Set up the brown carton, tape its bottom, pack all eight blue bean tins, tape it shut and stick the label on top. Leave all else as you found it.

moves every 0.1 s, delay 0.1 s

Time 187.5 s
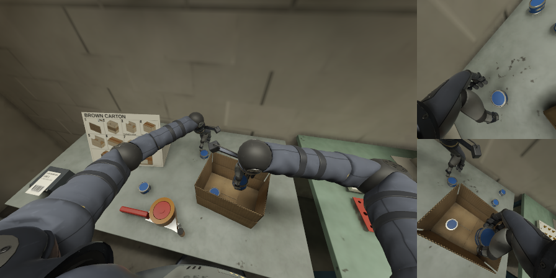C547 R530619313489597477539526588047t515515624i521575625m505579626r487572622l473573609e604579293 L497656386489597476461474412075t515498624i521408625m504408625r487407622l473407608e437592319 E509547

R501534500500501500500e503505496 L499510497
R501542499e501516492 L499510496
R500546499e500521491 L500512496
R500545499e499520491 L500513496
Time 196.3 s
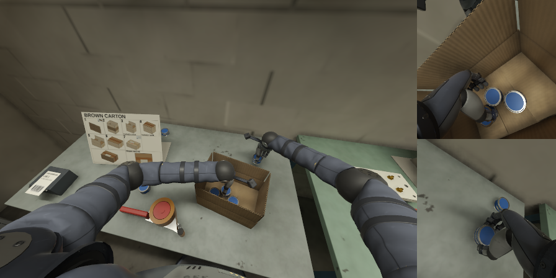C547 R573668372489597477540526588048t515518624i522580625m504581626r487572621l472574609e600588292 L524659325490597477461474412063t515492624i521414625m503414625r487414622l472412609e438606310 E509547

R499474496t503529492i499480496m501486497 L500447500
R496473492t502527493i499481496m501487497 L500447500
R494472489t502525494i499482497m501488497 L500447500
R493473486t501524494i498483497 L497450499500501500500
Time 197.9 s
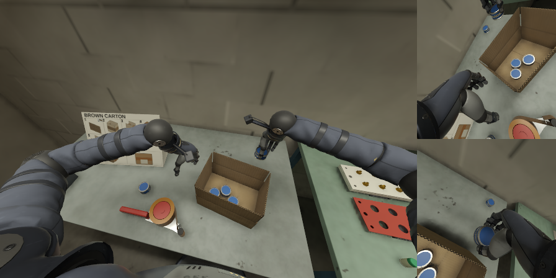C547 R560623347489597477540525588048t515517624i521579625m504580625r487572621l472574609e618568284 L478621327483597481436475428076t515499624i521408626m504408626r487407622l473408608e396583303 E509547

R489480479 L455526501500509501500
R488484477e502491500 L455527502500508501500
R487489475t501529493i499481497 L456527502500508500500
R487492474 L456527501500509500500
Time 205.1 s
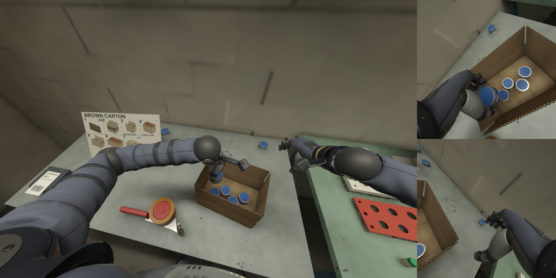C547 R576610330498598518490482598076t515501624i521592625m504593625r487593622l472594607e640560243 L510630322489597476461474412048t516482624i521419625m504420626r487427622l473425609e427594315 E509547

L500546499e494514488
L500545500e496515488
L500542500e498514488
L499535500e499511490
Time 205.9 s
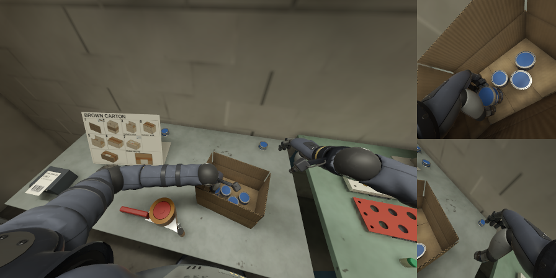C547 R576610330498598518490482598076t515501624i521592625m504593625r487593622l472594607e640560243 L510662322490597476461474412048t515483624i520419625m504420626r487427622l473425609e424605306 E509547

R500500500 Lt500501500i500499500m500499500r500499500l500499500
Lt500501500i500497500m500497500r500497500l500497500
Lt500502499i500496500m500496500r500496500l500496500
Lt500503500i500496500m500496500r500495500l500495500
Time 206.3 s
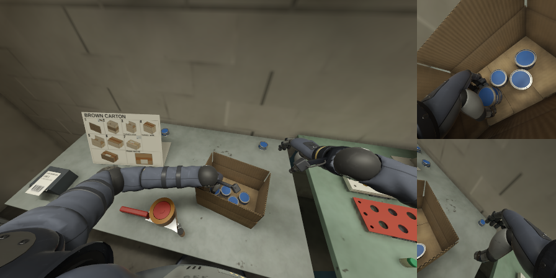C547 R576610330498598518490482598076t515501624i521592625m504593625r487593622l472594607e640560243 L510664322490597476461474412054t515486624i521417625m504417625r487424622l473422609e424606305 E509547

Lt500509500i500493500m500494500r500489500l501493500
Lt500507500i500497500m500497500
Lt500504500i500501500m500499500
L500497500l500498500
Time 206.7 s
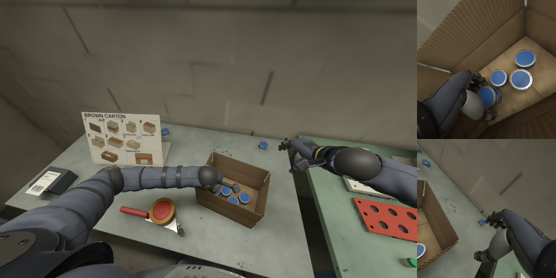C547 R576610330498598518490482598076t515501624i521592625m504593625r487593622l472594607e640560243 L510664322490597476461474412066t515493624i521412625m503413625r487414622l473416609e424606305 E509547

L500488500t500499500
L500477500l499498500
L500463500l499498500
L500452500e502482515
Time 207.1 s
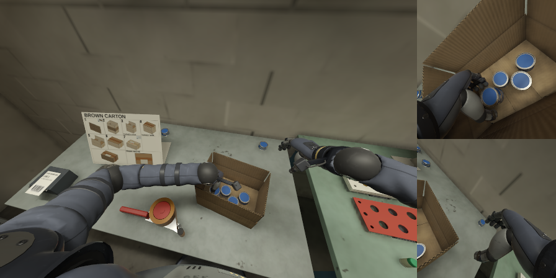C547 R576610330498598518490482598076t515501624i521592625m504593625r487593622l472594607e640560243 L510657321490597476461474412064t515492624i521414625m503413625r487413622l473413609e424605306 E509547

L500447500l500499500
L500446500
L500447500
L497450501500501500500t500504500i500496500m501497500r500496500l500496499
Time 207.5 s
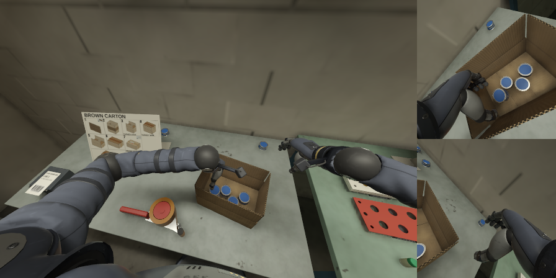C547 R576610330498598518490482598076t515501624i521592625m504593625r487593622l472594607e640560243 L510634322490597477461475411064t515492624i521414625m503413625r487413622l472412609e425598312 E509547

L490457505502503499500t500506500i500494500m501494500r500494500l500494498
L481466509504506498500
L470476515505509496500m500497500
L462485519507512494500e445483482
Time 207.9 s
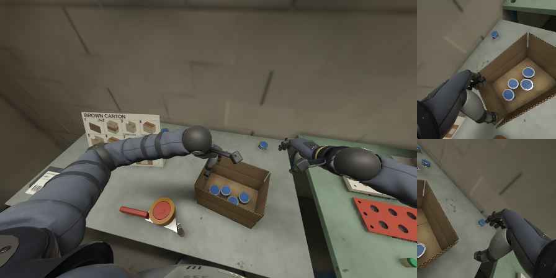C547 R576610330498598518490482598076t515501624i521592625m504593625r487593622l472594607e640560243 L504617325491598482455480413074t515498624i521409625m504408625r487408622l473408608e422590316 E509547

L457491521508513493500
L454494522509514492500
L454494523509514492500
L454494523509514492500
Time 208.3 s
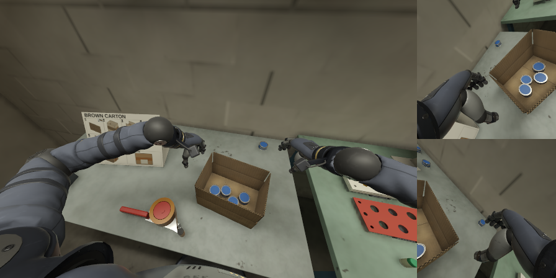C547 R576610330498598518490482598076t515501624i521592625m504593625r487593622l472594607e640560243 L484613336501600497435498424075t515498624i521408625m504408625r487408622l473408608e391581300 E509547

L454495523509514492500
L455496522509514493500
L463496519508511494500
L474496514506508495500
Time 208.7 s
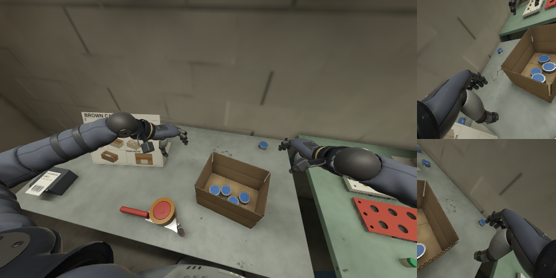C547 R576610330498598518490482598076t515501624i521592625m504593625r487593622l472594607e640560243 L468611345510599507423512438075t515498624i521408625m504408625r487408622l473408608e378572286 E509547

L487498508
hold
hold
L500500500
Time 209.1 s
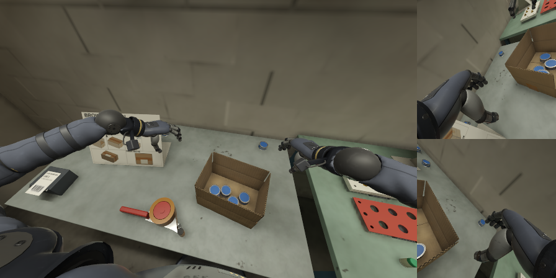C547 R576610330498598518490482598076t515501624i521592625m504593625r487593622l472594607e640560243 L463610348514599510420517442075t515498624i521408625m504408625r487408622l473408608e374569280 E509547

B500500501
B503500510
B508500526
L499501501 B513501544
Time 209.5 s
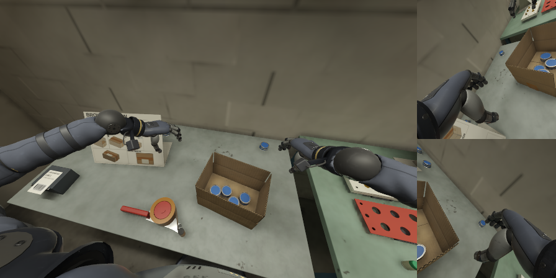C547 R576610330498598518490482598076t515501624i521592625m504593625r487593622l472594607e640560242 L463610348514599510420517442075t515498624i521408625m504408625r487408622l473408608e374569282 E509547

R498501503 B517501557
B519501562
R498500501 L498500500 B519501560
B516501553
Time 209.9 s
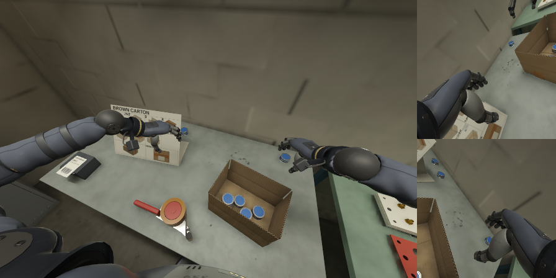C547 R576610329498598518490482598076t515501624i521592625m504593625r487593622l472594607e640560238 L462610347514599510420517442075t515498624i521408625m504408625r487408622l473408608e375568281 E509547

B512500539
R501499498 L501499498 B507500521
R502499498 L502499499
L503499499
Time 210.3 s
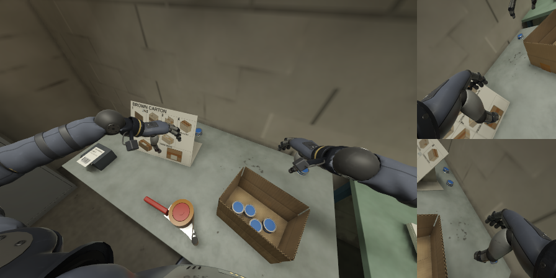C547 R576610330498598517490483598076t515501624i521592625m504593625r487593622l472594607e640560243 L462610347514599510420517442075t515498624i521408625m504408625r487408622l473408608e374568279 E509547

hold
R500500499
hold
hold
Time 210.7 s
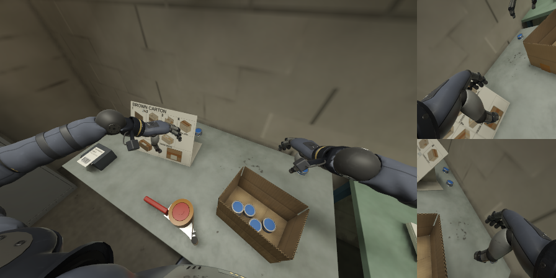C547 R576610330498598518490482598076t515501624i521592625m504593625r487593622l472594607e640560243 L463610348514599510420517442075t515498624i521408625m504408625r487408622l473408608e374569280 E509547

L500500500
hold
hold
R501501501
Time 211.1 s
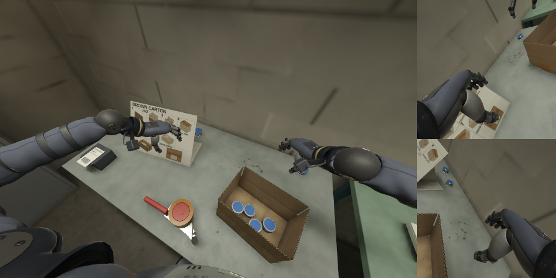C547 R576610329498598518490482598076t515501624i521592625m504593625r487593622l472594607e640560243 L463610348514599510420517442075t515498624i521408625m504408625r487408622l473408608e374569280 E509547

R508506504498503500500
R517513508496507501500
R527521513494511502500
R535527517493514503500
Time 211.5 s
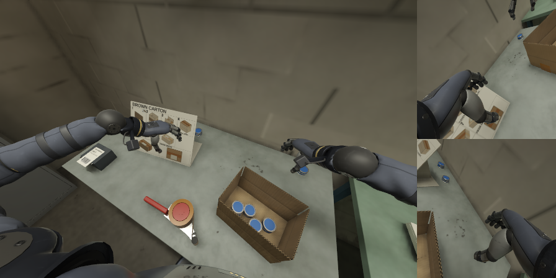C547 R581614332498599514497486599076t515501624i521592625m504593625r487593622l472594607e640561243 L463610348514599510420517442075t515498624i521408625m504408625r487408622l473408608e374569280 E509547

R539530519492515503500
R539530519492515502500
R538529519492515502500
R538530518492515502500
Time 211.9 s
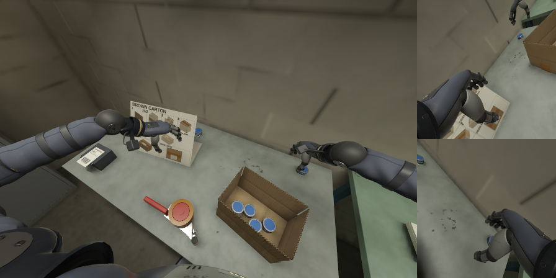C547 R598627339496600502519499598076t515501624i521592625m504593625r487593622l472594607e639564247 L463610348514599510420517442075t515498624i521408625m504408625r487408622l473408608e374569280 E509547

R539530518492515502500
R539529519493515502500e493506520
R539529519493515502500
R539529519492515502500
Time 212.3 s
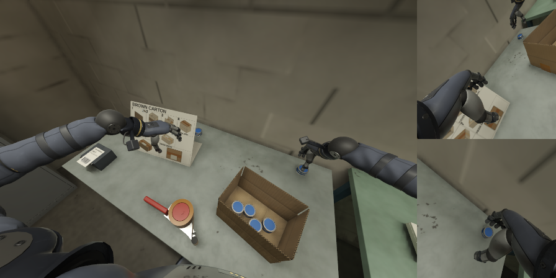C547 R614640347491599492540511591076t515501624i521592625m504593625r487593622l472594607e636567254 L463610348514599510420517442075t515498624i521408625m504408625r487408622l473408608e374569280 E509547

R539530518492515502500
R537529518493515501500
R531524514494512501500
R522517511496509501500
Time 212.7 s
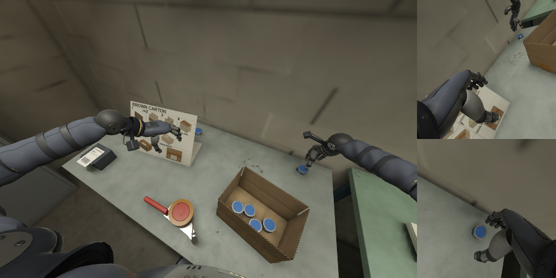C547 R630653354485597482558523578076t515501624i521592625m504593625r487593622l472594607e630572266 L463610348514599510420517442075t515498624i521408625m504408625r487408622l473408608e374569280 E509547

R512508506498505500500
hold
hold
R500500499
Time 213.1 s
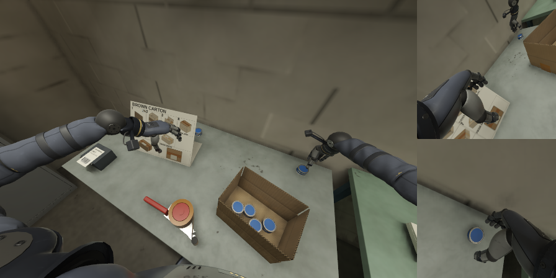C547 R634656356483597480562526574076t515501624i521592625m504593625r487593622l472594607e626575271 L463610348514599510420517442075t515498624i521408625m504408625r487408622l473408608e374569280 E509547

hold
hold
hold
hold
R500500499
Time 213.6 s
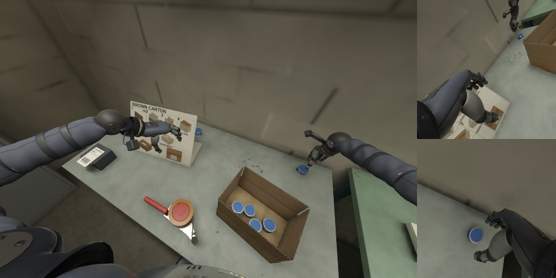C547 R635656356483597480563526574076t515501624i521592625m504593625r487593622l472594607e626575271 L463610348514599510420517442075t515498624i521408625m504408625r487408622l473408608e374569280 E509547

hold
hold
hold
R500507501
R499514501
